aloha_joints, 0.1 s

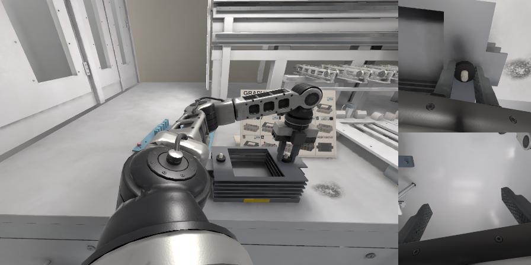R joints 95 18 68 110 78 107 49, 160 -554 1023, 0 0 -100, 0 100 0, 110. L joints 72 70 -60 87 83 -102 -97, 442 446 935, 0 0 -100, 93 -36 0, 29. Torso joints 358. Base. Head 77 28. Camera 61 89 1260, 20 86 -47, 97 -23 0
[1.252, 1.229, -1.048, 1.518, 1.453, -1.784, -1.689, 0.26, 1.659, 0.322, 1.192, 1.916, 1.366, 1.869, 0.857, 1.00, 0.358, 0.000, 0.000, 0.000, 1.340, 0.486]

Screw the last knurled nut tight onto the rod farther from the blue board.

[1.252, 1.229, -1.048, 1.518, 1.453, -1.784, -1.725, 0.40, 1.659, 0.322, 1.192, 1.916, 1.366, 1.869, 0.857, 1.00, 0.358, 0.000, 0.000, 0.000, 1.338, 0.486]
